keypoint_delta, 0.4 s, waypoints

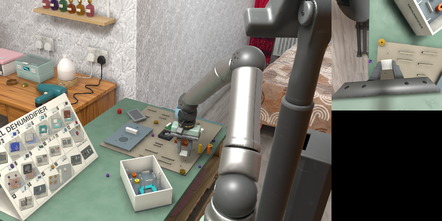R 114 846 1230, 0 100 0, -96 0 27, 29. Base. Camera 921, 2 47 88, 100 -5 0

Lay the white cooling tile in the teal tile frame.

R494480492489500497508500497
